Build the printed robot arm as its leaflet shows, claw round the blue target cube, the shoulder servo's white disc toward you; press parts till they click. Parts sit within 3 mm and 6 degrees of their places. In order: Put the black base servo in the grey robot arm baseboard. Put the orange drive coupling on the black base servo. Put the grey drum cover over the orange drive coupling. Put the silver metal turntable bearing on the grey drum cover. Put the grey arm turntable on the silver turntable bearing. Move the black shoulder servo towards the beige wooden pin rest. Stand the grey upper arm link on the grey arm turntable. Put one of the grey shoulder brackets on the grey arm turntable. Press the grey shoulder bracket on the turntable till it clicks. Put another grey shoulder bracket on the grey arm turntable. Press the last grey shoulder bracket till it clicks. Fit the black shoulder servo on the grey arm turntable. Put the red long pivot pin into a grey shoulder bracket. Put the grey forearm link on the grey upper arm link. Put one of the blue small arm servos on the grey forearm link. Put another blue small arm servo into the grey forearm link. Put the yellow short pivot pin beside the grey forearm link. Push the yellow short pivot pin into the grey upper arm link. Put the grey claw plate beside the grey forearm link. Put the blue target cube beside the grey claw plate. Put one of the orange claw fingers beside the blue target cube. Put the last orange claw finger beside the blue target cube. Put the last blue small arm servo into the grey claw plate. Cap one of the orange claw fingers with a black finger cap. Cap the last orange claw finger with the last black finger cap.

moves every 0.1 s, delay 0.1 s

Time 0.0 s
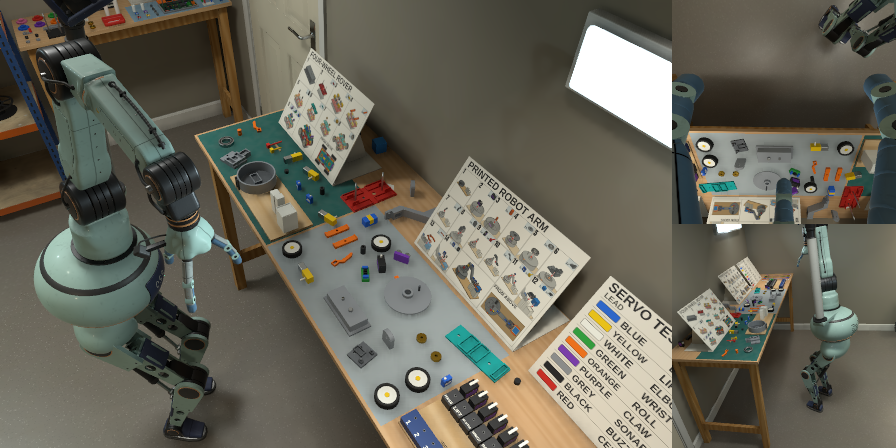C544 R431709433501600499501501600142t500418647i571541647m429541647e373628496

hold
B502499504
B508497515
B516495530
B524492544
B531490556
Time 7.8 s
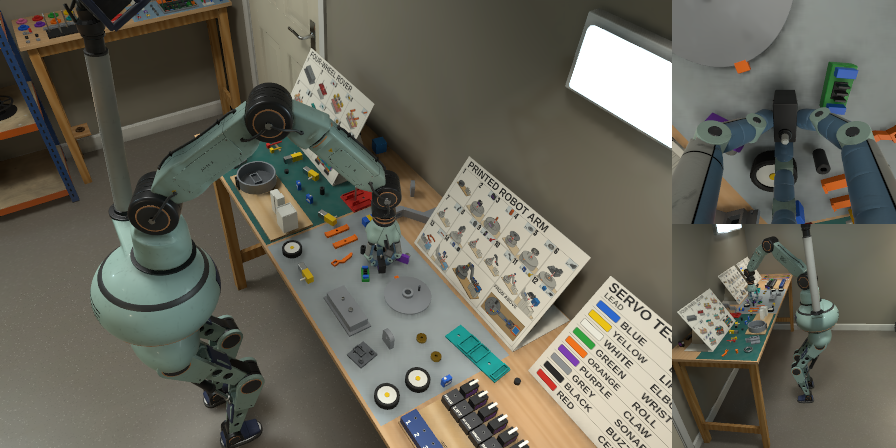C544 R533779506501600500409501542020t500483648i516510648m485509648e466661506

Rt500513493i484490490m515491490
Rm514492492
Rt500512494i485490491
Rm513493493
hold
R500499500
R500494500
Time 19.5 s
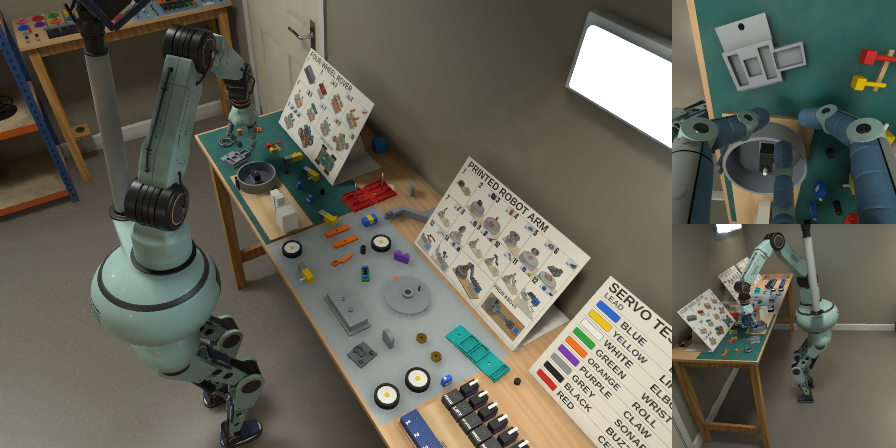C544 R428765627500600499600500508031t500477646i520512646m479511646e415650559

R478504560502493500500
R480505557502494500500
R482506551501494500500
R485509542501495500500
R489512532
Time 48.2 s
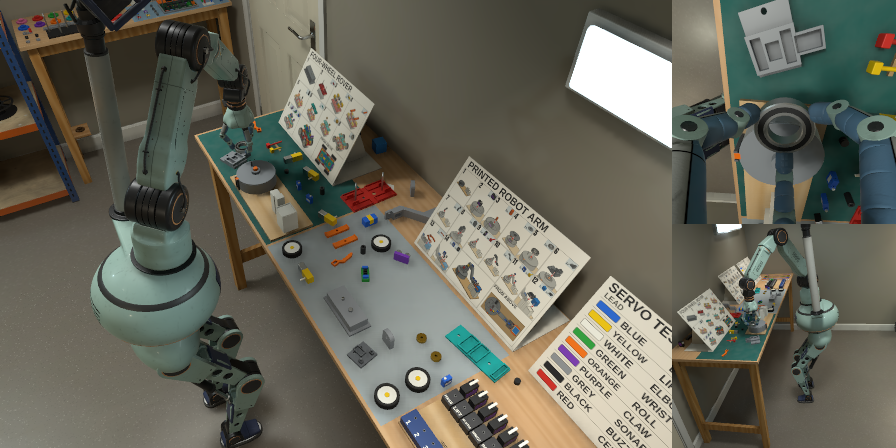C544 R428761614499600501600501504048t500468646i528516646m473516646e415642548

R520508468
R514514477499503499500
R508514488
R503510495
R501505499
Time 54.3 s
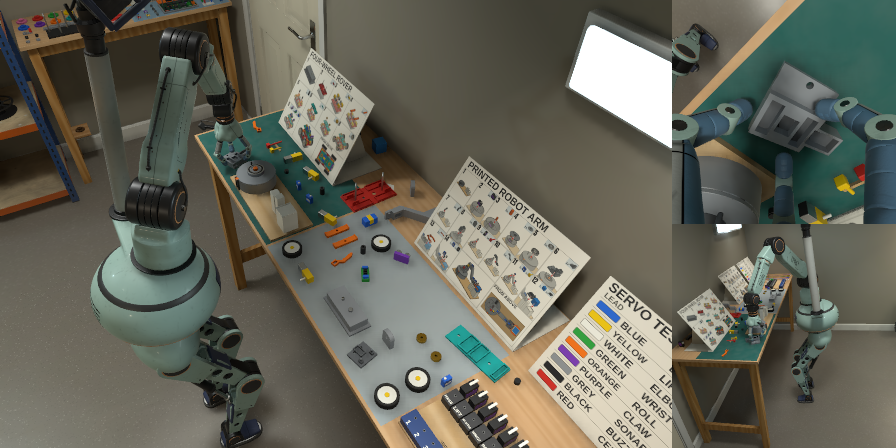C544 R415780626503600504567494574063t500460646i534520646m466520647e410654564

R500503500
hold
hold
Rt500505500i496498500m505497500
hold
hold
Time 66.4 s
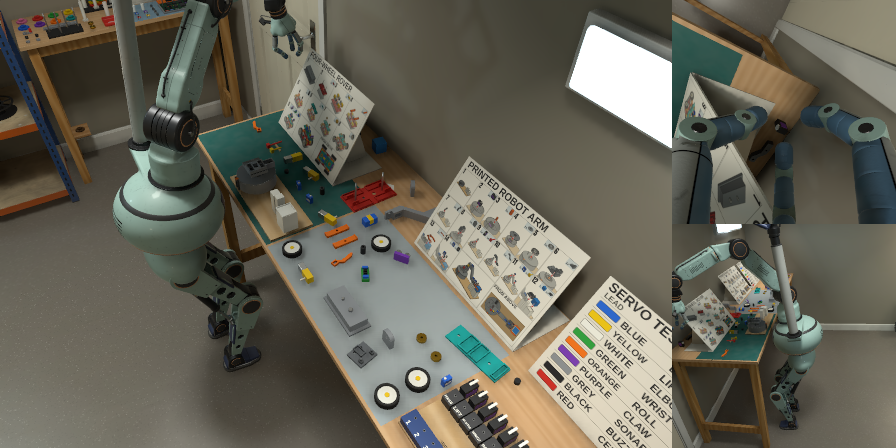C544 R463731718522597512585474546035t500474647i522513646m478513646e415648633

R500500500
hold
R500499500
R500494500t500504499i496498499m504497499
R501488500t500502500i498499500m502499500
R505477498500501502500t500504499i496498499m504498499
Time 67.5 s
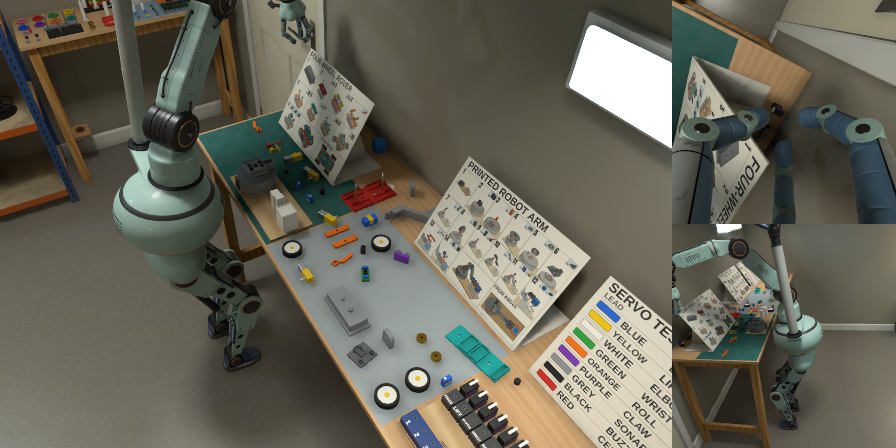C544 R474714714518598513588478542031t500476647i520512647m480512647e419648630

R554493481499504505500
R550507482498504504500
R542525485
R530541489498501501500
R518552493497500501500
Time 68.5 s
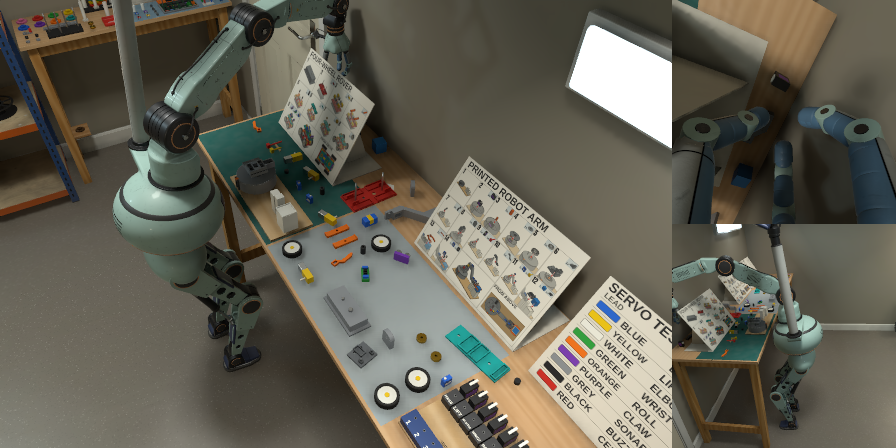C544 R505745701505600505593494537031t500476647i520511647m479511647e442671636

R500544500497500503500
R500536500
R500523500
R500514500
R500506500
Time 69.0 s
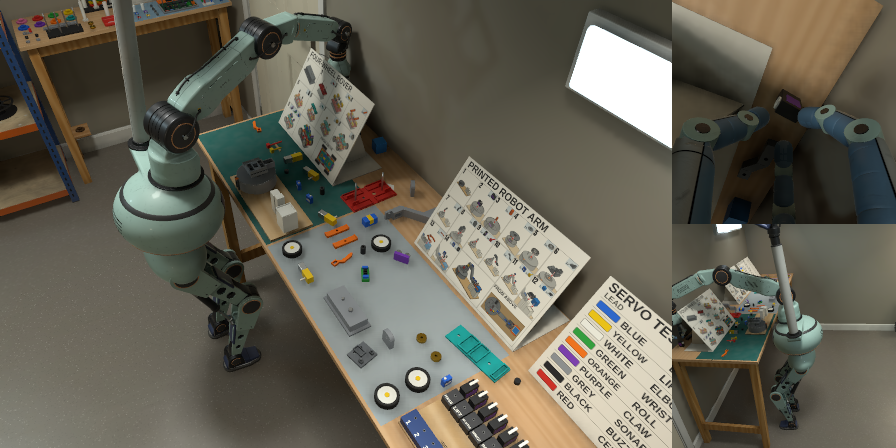C544 R505767701501600501593499537031t500476647i520511647m479511647e446682640

R500502500
hold
hold
R500505500500501500500
R500510500
R500513500500501500500
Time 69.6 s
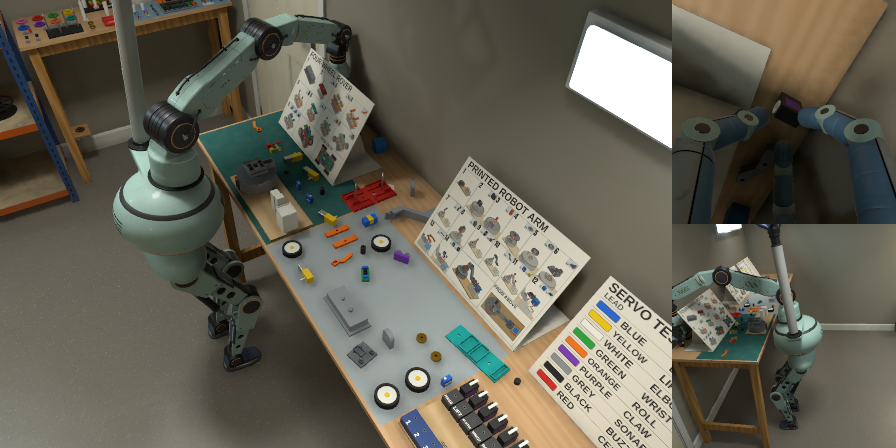C544 R505770701501600501593499536031t500476647i520511647m479511647e447683641

R500514500
R500513500
R500511500
R500508500
R500505500
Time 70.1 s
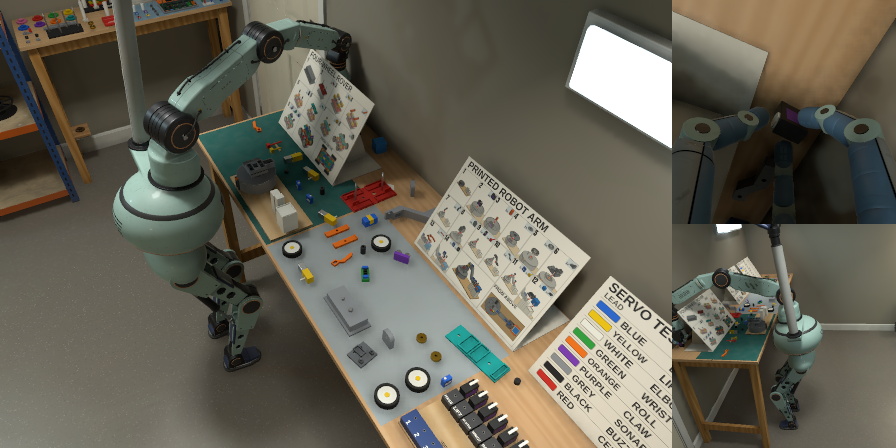C544 R505776701501600501593499535031t500476647i520511647m479511647e447686642

R500503500
hold
hold
hold
Rt500513500i489494500m511494500
hold
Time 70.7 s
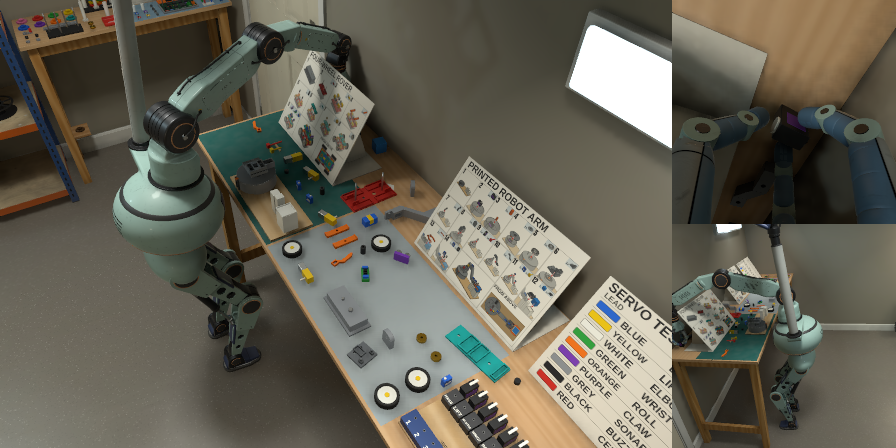C544 R505778701501600501593499536031t500476647i520511647m479511647e448687642

Rt500503499i496498499m504498499
Rt500504497i491495495m509495495
Rt500509494i485492490m515492490
Rt500513493i482491489m518491489
Rt500512494i483492490m517492490
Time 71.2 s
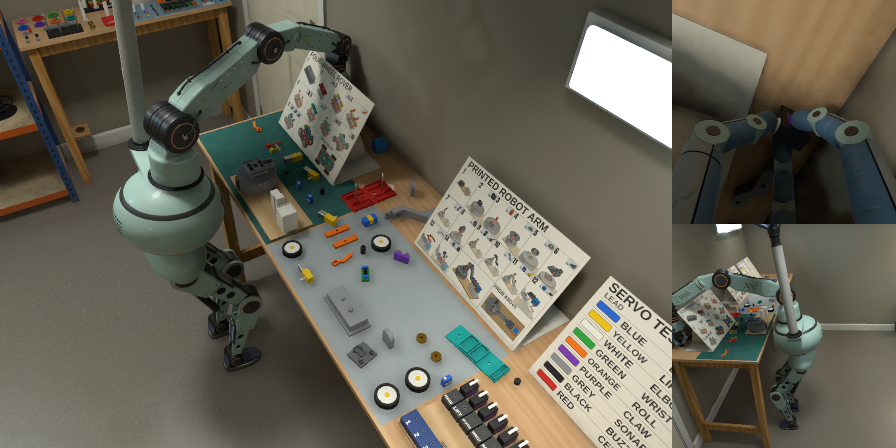C544 R505778701501600501593499536016t500485646i514508647m485507647e448687642

hold
Rt500510495
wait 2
R500494500
R500486500
R500474500
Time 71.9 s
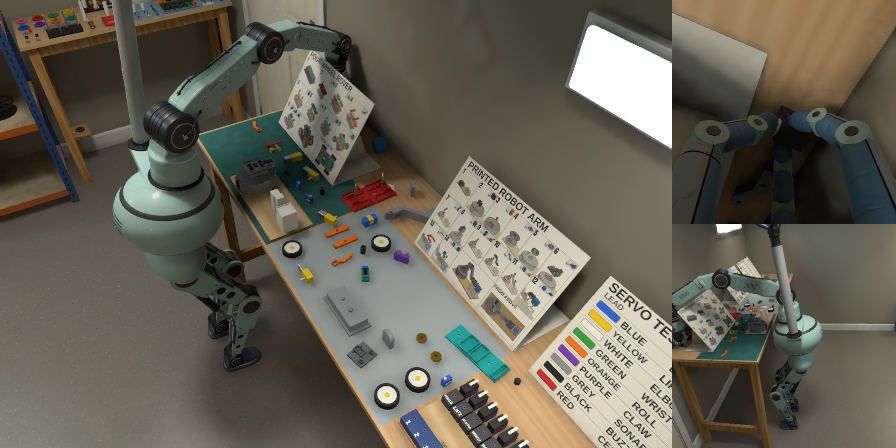C544 R505777701501600501593499536015t500485646i514507646m485507646e447686642

R500462500501500499500
R500450500502500498500
R499441500503500497500
R499436499503500497500
R499435499504500497500
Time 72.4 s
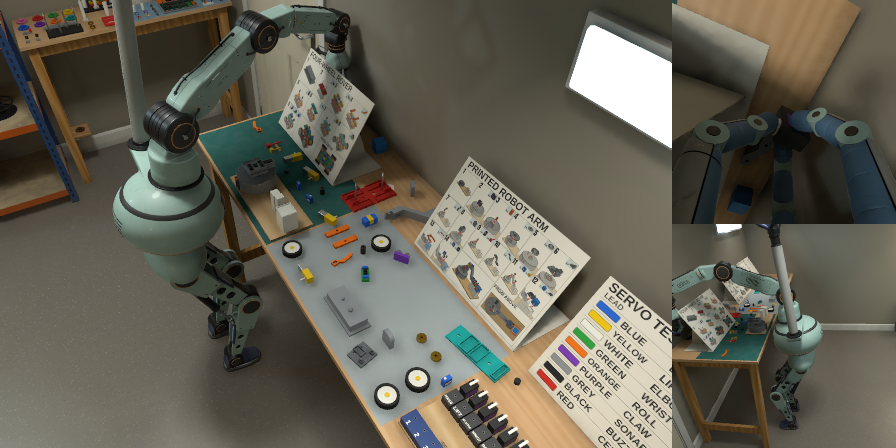C544 R505755701504600504593495535015t500485646i514507646m485507646e444675638

R500436500505500496500m517493491
R499437500505500495500
R499436499505500495500
R498437499505500495500
R494443497503500497500
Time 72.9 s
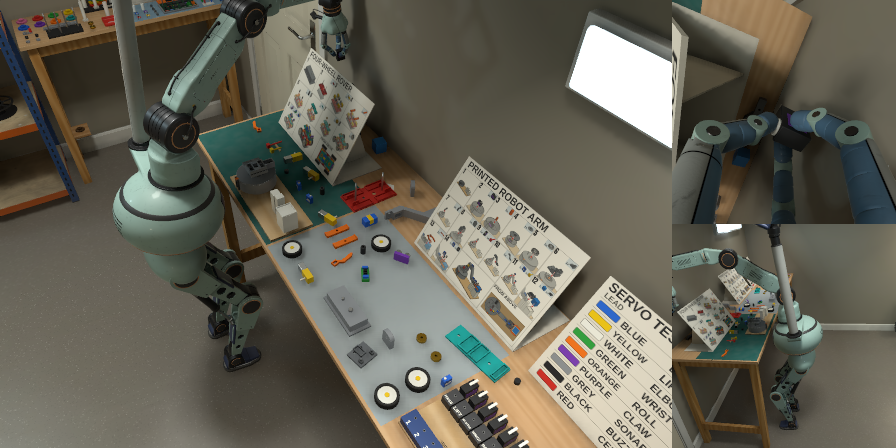C544 R505720701512598513592484534015t500485646i514507646m486507646e437660631

R488453494501500499500
R478470489
R467487484499500502500
R457505479496500504500
R452520477494499506500
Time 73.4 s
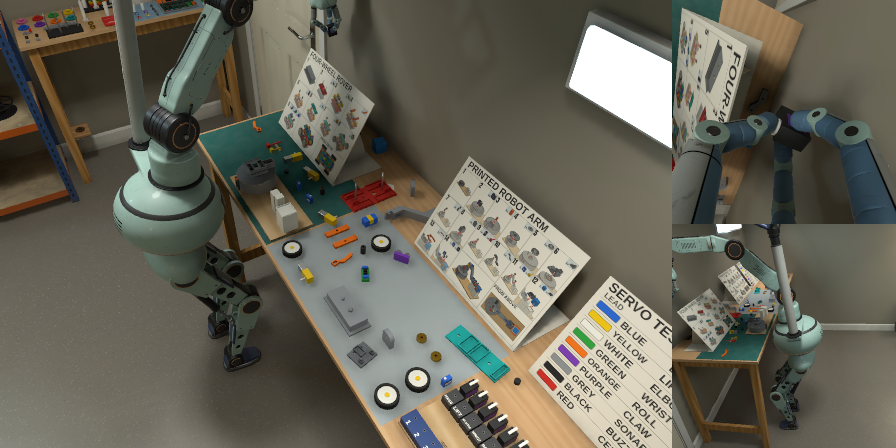C544 R495699697514598515592481534015t500485646i514507646m486507646e428648623

R452530477493498507500i482493490m518494490
R453535478493498507500
R454539478494498506500
R455540479495498504500
R456541479497498503500
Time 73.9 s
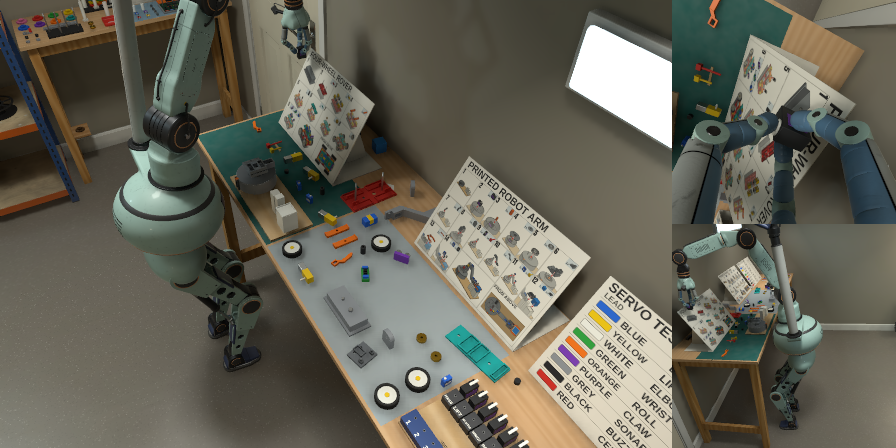C544 R469715685504600505592494538015t500486645i514507646m486508646e416637613

R456542479498498503500
R456541479499498502500
R456541478499498501500
R456540479499498501500
R456541479500498501500
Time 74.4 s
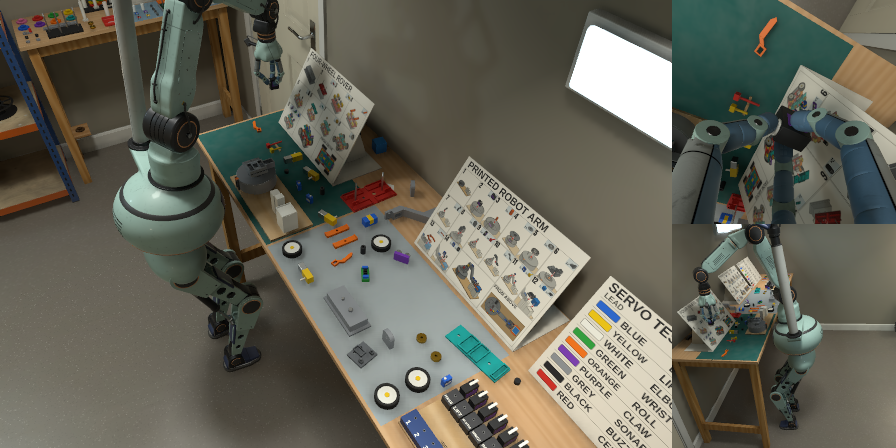C544 R447736675501600502591499541015t500486645i514507646m486508646e408632607

R456542478500498501500
R457540479500498501500
R459540480500498500500
R462538482500498500500
R471533486
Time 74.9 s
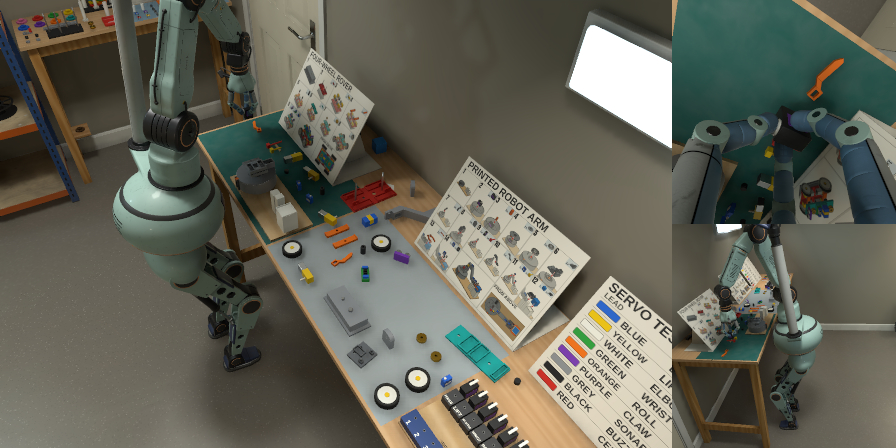C544 R421761663501600501589499545015t500486645i514507646m486508646e405632609

R480528490501499501500
R489520494
R494513497
R498506499t500509496i481494490
hold
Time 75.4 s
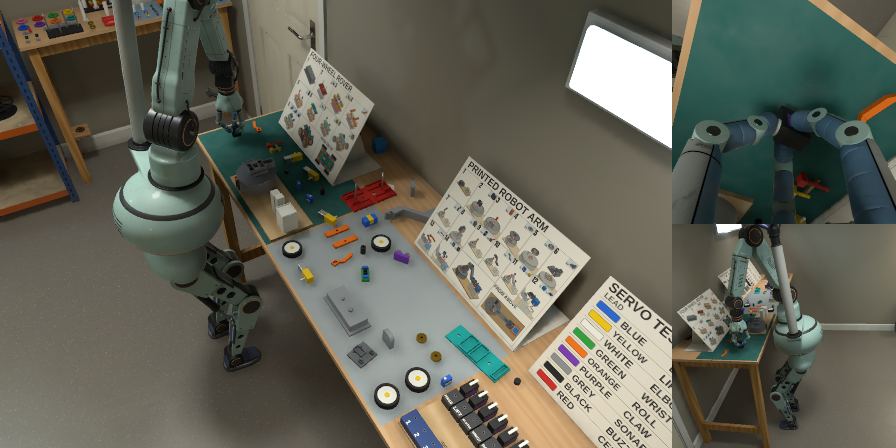C544 R411774659500600502589499546015t500486645i514507646m486508646e405635617

R500500500
hold
R500501500
R500504500499501500500
R500506500
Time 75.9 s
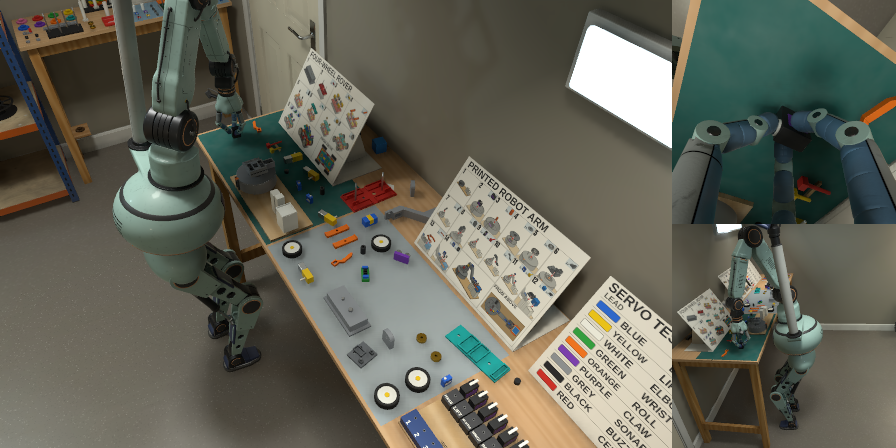C544 R411775659500600502589499546015t500486645i514508646m485508646e405635617

R500507500499501500500
R500506500
R500505500
R500503500
hold
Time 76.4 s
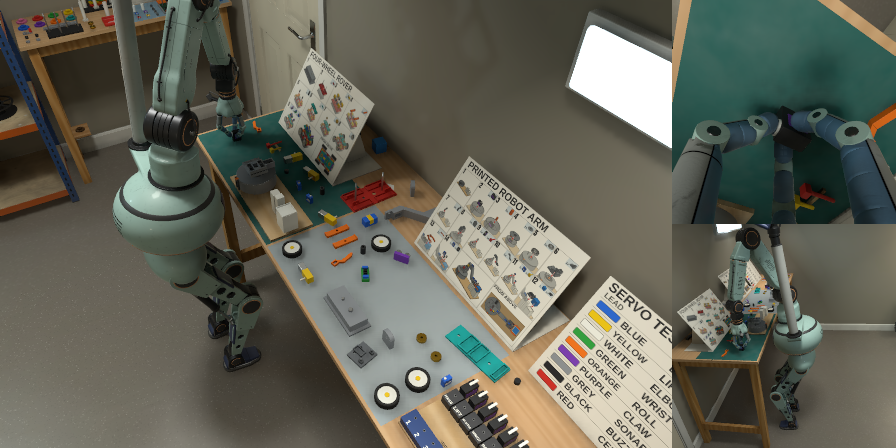C544 R411778659500600501589500545015t500486645i514508646m485508646e406637621

R500500500
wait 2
Rt500504498i490497495m510497495
Rt500501500i499500500m501500500
Rt500498500i502501500m498501500
R500499500t500496500i503502500m497502500
Rt500492500i506503500m495503500
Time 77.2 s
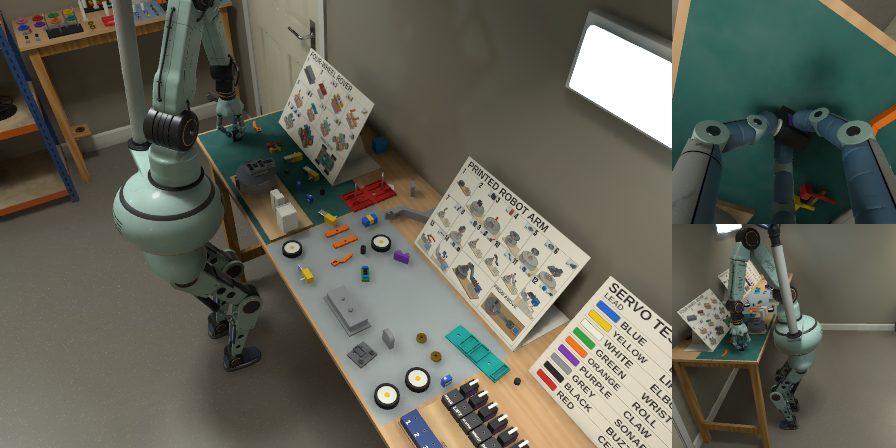C544 R411778659500600501589500545019t500484646i516509647m483509647e406638621

R500499500m495503500
R500495500t500495501m497502500
R500489500i501501500
R503480500500499500500
R507471501500497500500
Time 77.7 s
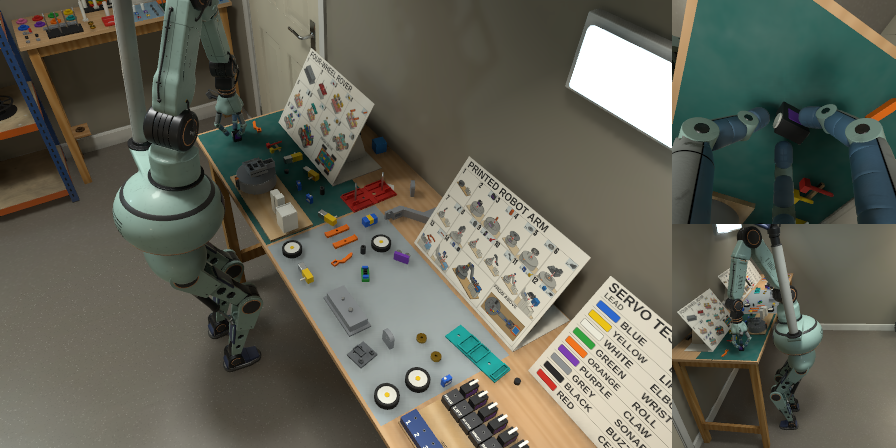C544 R411775659500600501589500545032t500477647i521512647m479512647e406636619

R517468501500492500500
R528468502500485500500
R538468504499477500500
R545467504499470500500
R547467504500466500500
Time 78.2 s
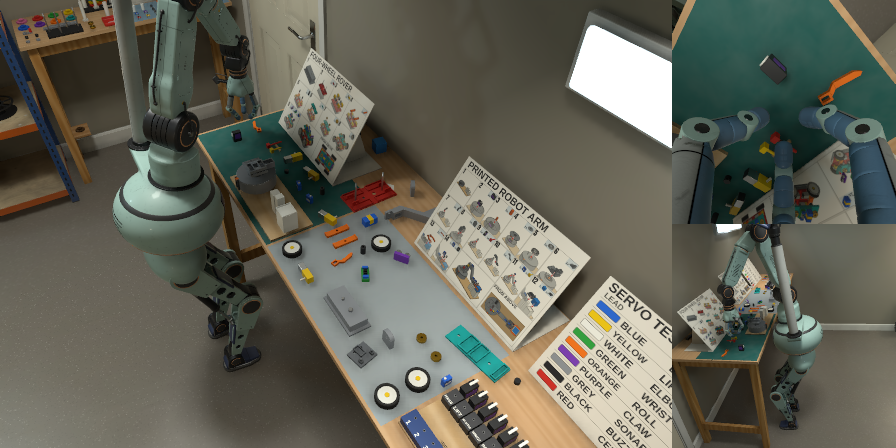C544 R425757659500600501573500568032t500476647i521512647m479512647e404631605

R548467504500463499500
R547468504500463499500
R549468504499462499500
R548468504499462499500
R548468505500463499500
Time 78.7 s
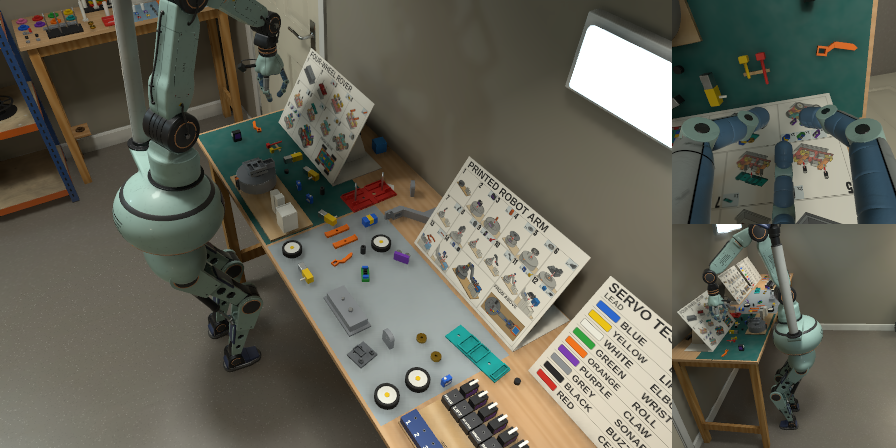C544 R451739661500600501513500599032t500476647i521512647m479512647e407630601

R548468505500463499500
R548468504500463499500
R548469504500463499500
R548469504500462498500
R549469504500462498500
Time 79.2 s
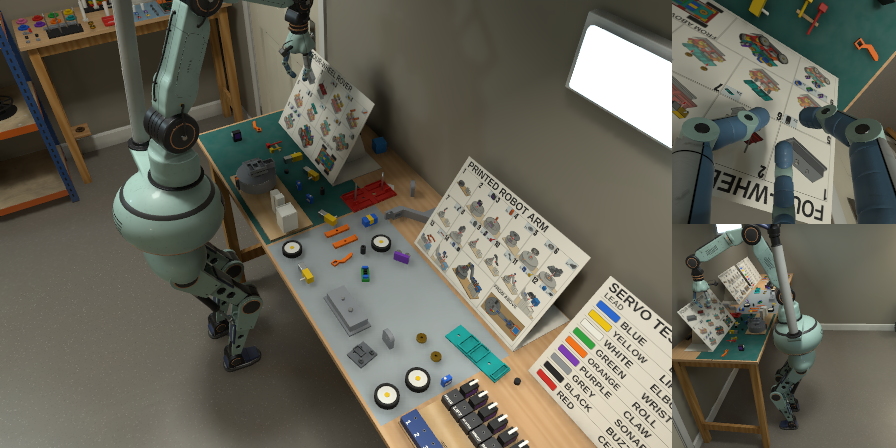C544 R477721662500600501447499585032t500476647i521512647m479512647e415634604

R548471504500465498500
R547475505500468498500
R544480505501474498500
R544486504501481498500
R544492504500488498500
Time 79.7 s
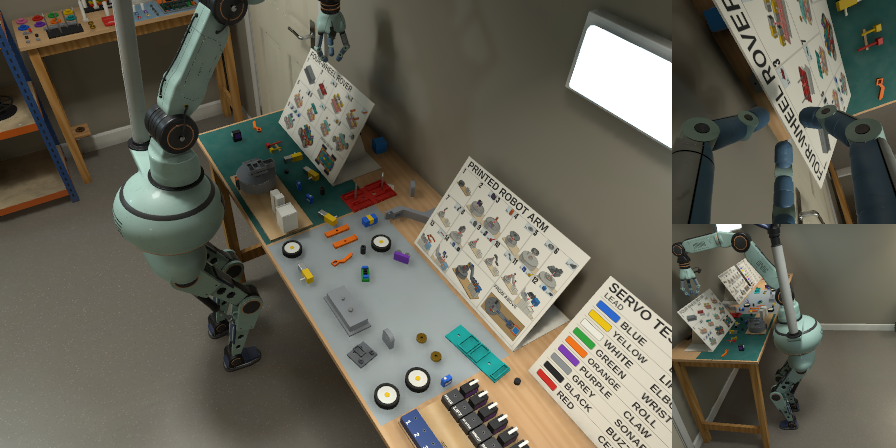C544 R502707664502600502409501542032t500476647i521512647m479512647e429642611

R542502504500493498500
R538513504
R529526503500499499500
R520537502
R511546502
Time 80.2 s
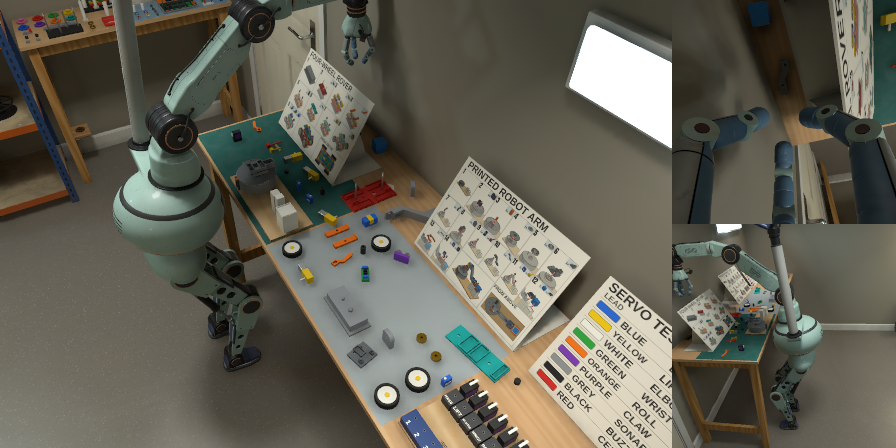C544 R521713665504600502405503533032t500476647i521512647m479512647e445658617

R505553501500500500500
R502558501499500501500
R501558501499500501500
R500555500499500501500
R500549500500501501500
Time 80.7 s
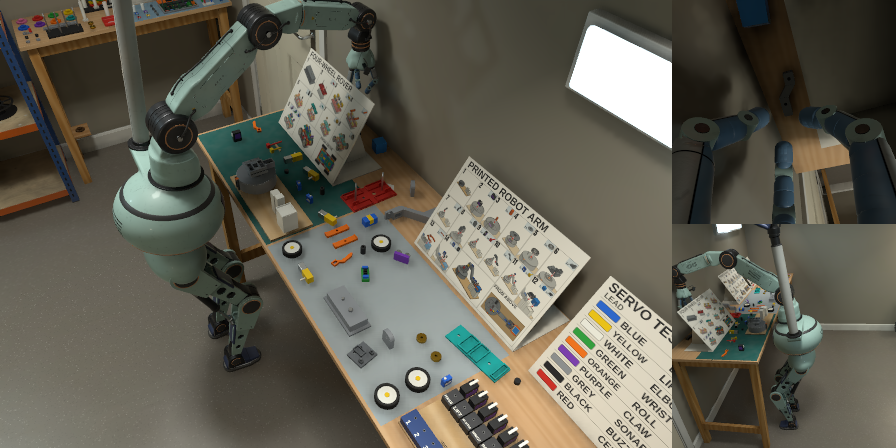C544 R524743665502600501405501533032t500476647i521512647m479512647e449664620

R499540500500506501500
R499533500499512500500
R499527500499522500500
R498526499499530501500
R499525499499532501500
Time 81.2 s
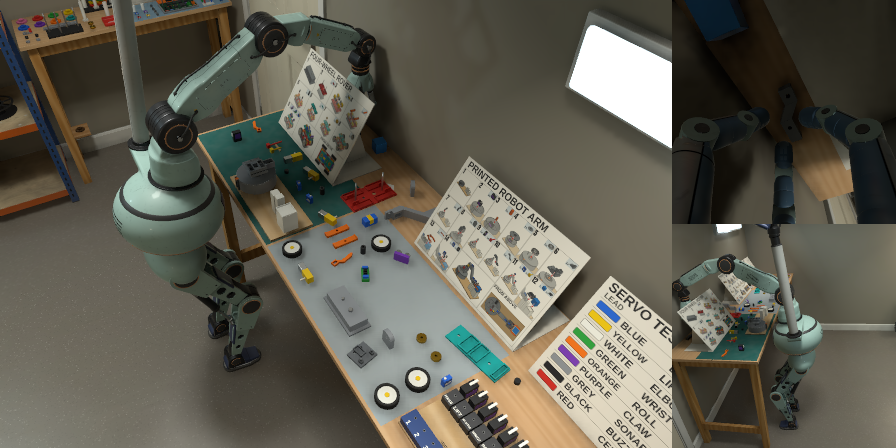C544 R523762665500600500416500555032t500476647i521512647m479512647e453671622

R499523499499531501500
R499519499499527500500
R499516499499521500500
R499510500500513500500
R499506500500508500500
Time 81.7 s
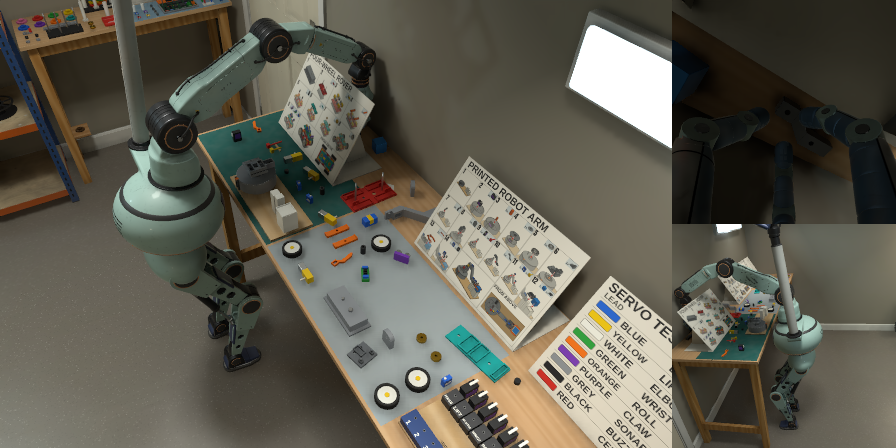C544 R523773665498600498452500587032t500476647i521512647m479512647e456676624

R500503500500504500500
R500501500
hold
hold
R500505500
R500510500
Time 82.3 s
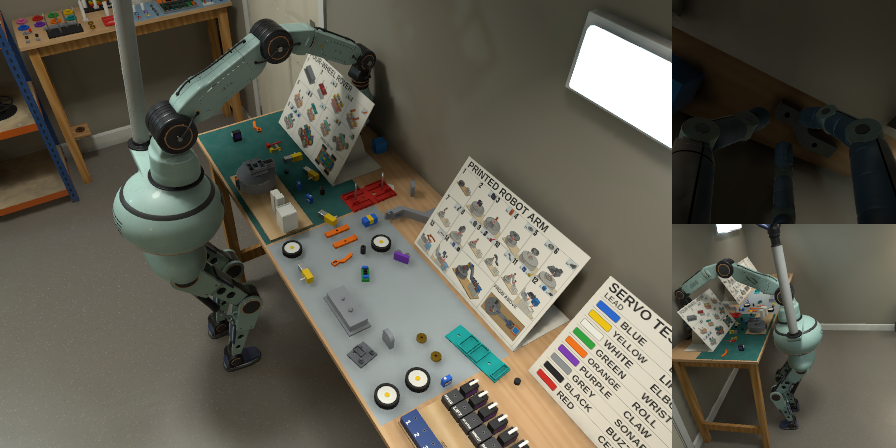C544 R523774665498600499456500590032t500476647i521512647m479512647e456677624

R500513500
R500513500
R500513500
R500512500
R500508500
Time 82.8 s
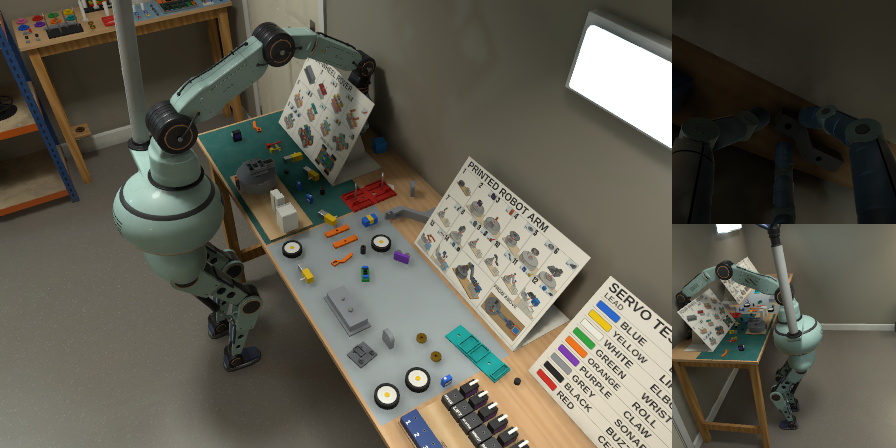C544 R523780665498600499456500590032t500476647i521512647m479512647e457680624

R500505500
hold
hold
hold
Rt500512500i489493500m511494500
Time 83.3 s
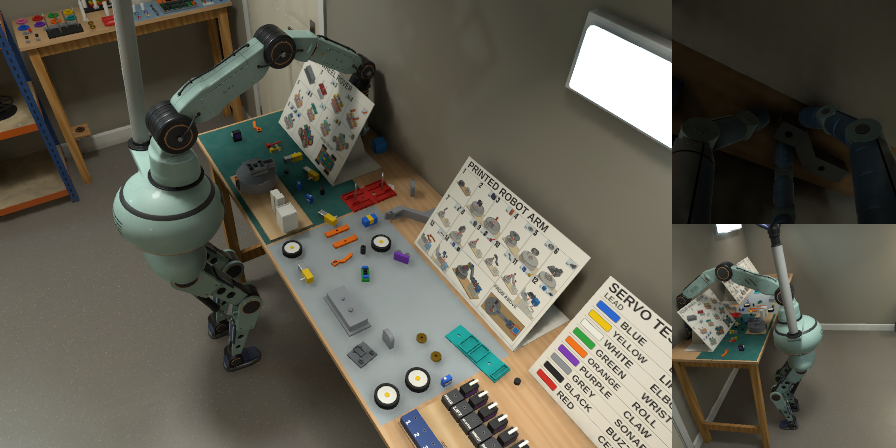C544 R523783665498600499456500590032t500476647i521512647m479512647e458681625

hold
Rt500508500i492495500m508496500
Rt500501498i495498496m505498497
Rt500505495i489495492m511495492
Rt500511493i483491489m517492489
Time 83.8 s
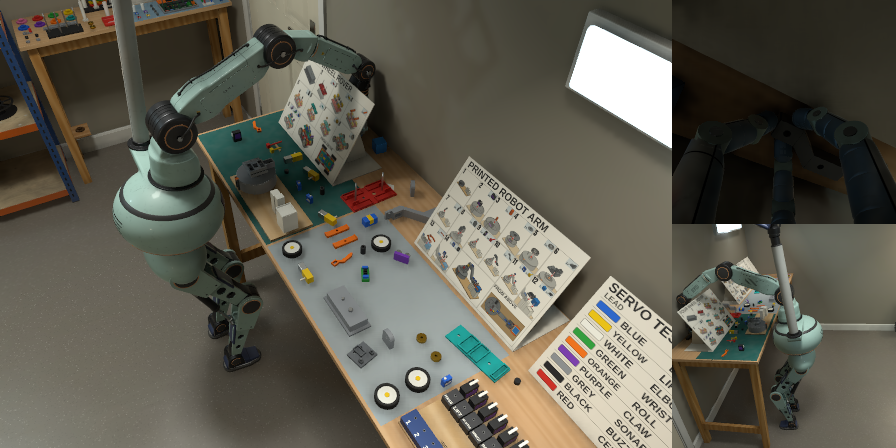C544 R523783665498600499456500590018t500484647i516508648m484508648e458681625

Rt500510494i484492490
Rm515493492
Rt500509496
Ri484494492
hold
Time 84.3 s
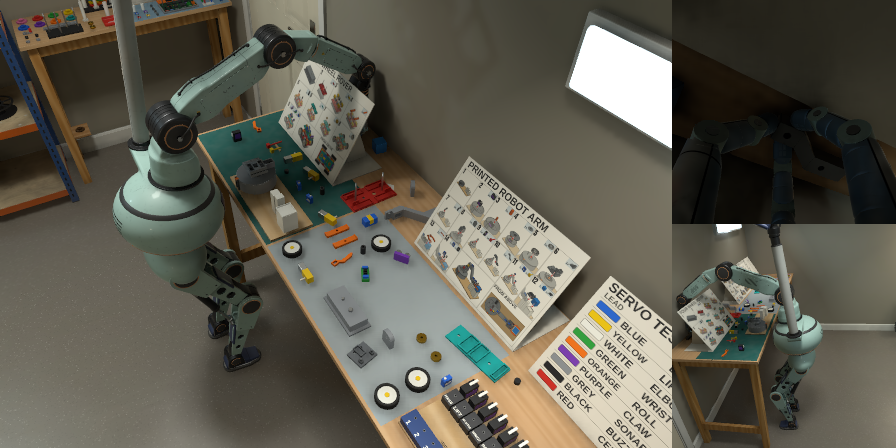C544 R523783665498600499456500590016t500486645i515507646m484507646e458681625

R500497500
R500493500
R500485500500499500500
R500477500500497500500
R500474500500491500500
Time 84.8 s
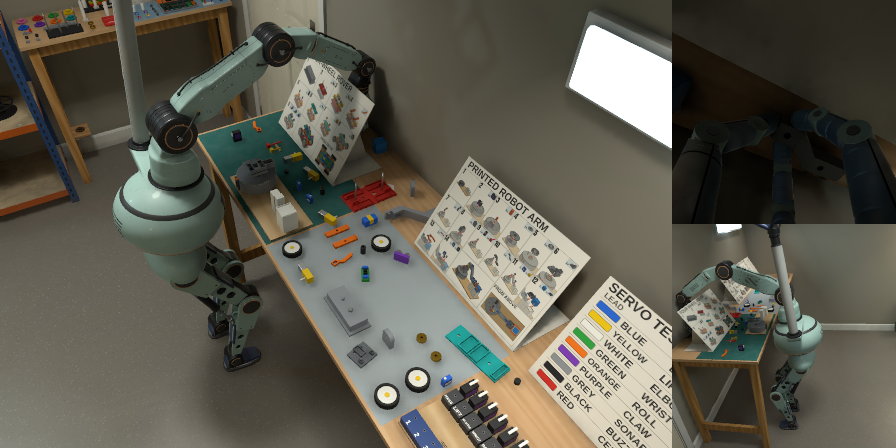C544 R523778665498600499455500589016t500486645i515507646m484507646e457679624

R501475500501483500500t500508496m516494492
R502475501501475500500
R502474501501468499500
R502474501501466499500
R502476501501469499500
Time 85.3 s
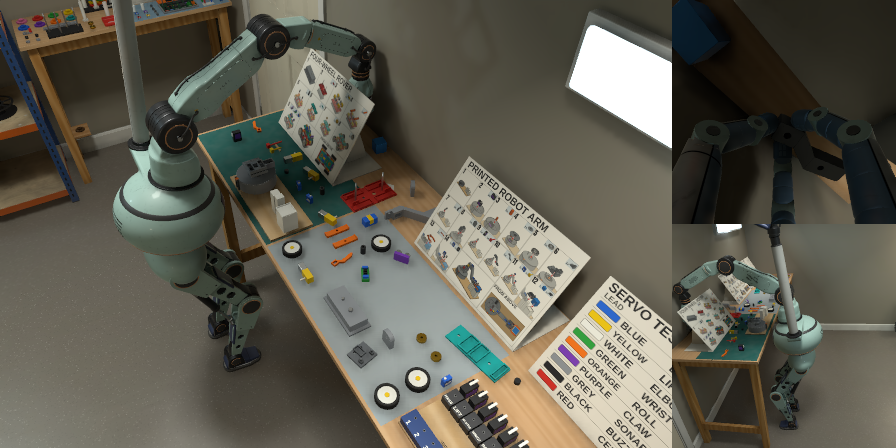C544 R523764665500600500422500562016t500486645i515507646m484507646e454673622

R501476501500475500500
R501473501500483500500
R500466500500491500500
R500456500
R500450500500499500500
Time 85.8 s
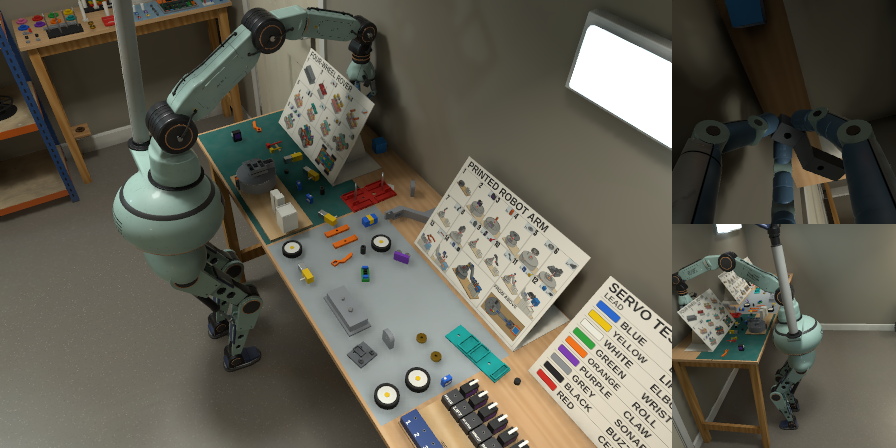C544 R524748665501600500406501533016t500486645i515507646m484507646e451668621

R500447500
R500446500500500500500
R499446500501500499500
R498450499502500497500i484494492m517495491
R497456498502499496500
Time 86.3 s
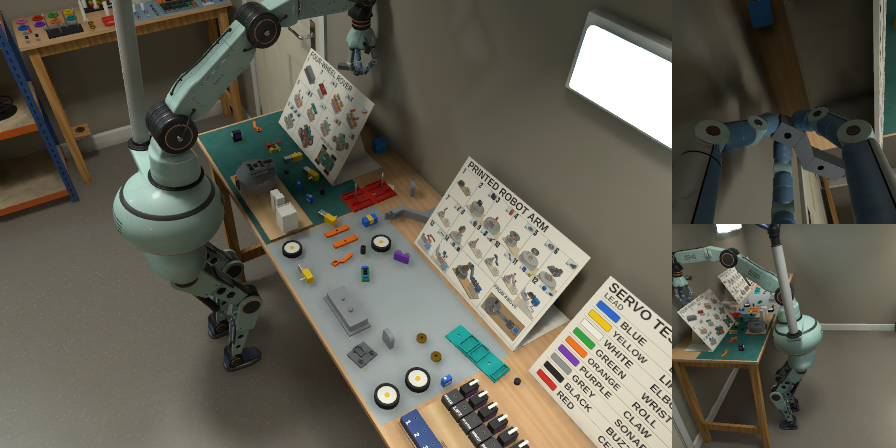C544 R523719665503600501405502532016t500486645i515507646m484507646e448663619

R494466498502496496500
R489475498502491495500
R485482497502487494500
R484487496502486494500
R487491496501488495500
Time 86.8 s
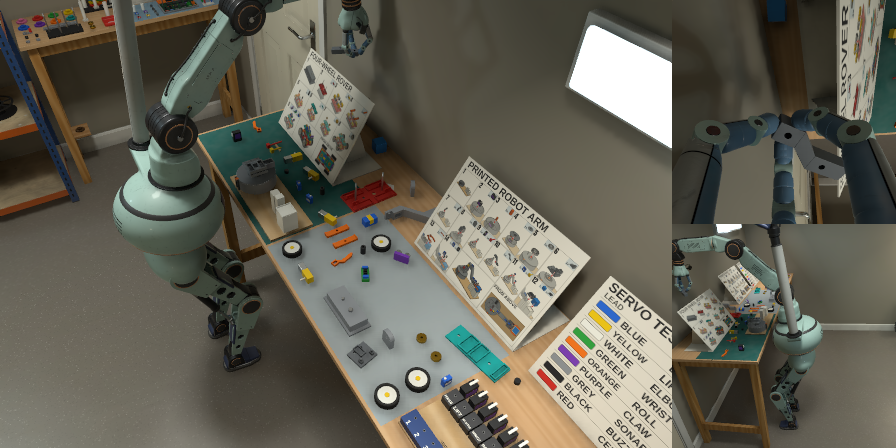C544 R518704664512599506402511518016t500486645i515508646m485508646e440651614

R492495498500492496500
R496498500500495498500
R498499500
hold
hold
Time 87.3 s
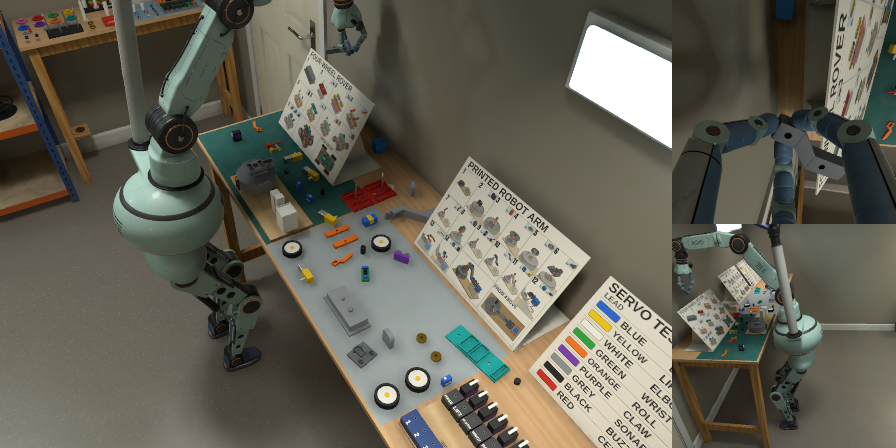C544 R515702663516598508401515507016t500486645i515508646m485508646e433645611

hold
B499499500
B498496500
Ri483495491 B496493500
B494489500
B492485500
B490481500
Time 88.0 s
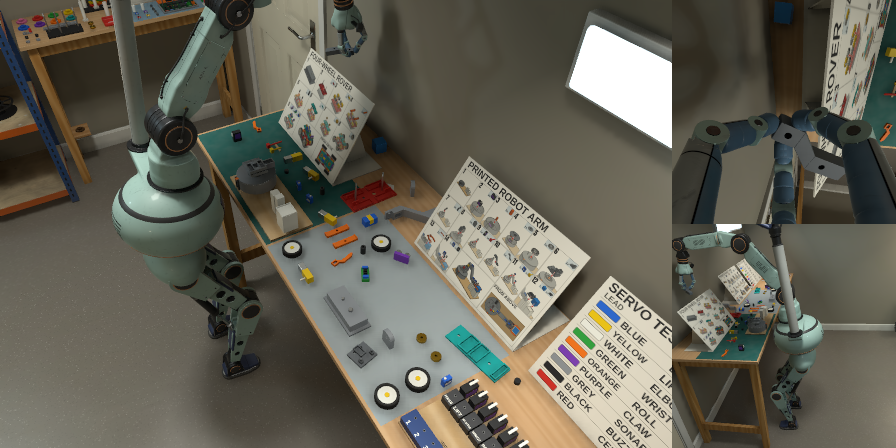C544 R515702660516598508401515507016t500486645i515508646m485508646e433645608

B488478500
B486475500
B484472500
B483470500
B482468500
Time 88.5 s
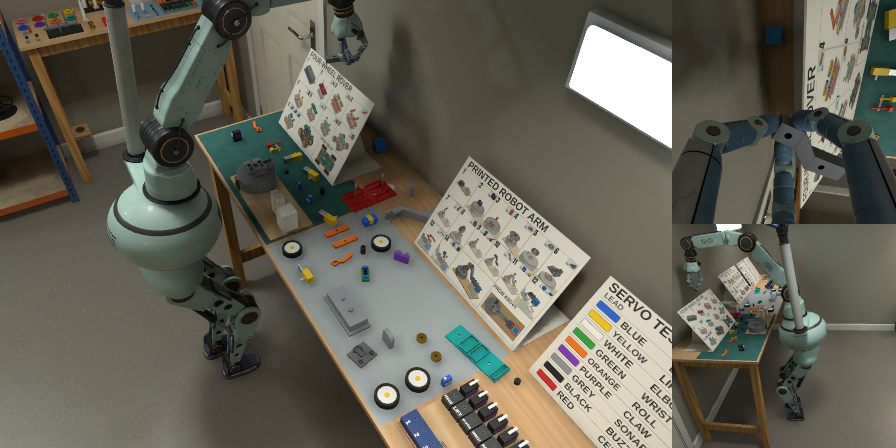C544 R515702646516598508401515507016t500486645i515508646m485508646e433645593

B481465500
B481464500
B480463500
B479462500
B478461500
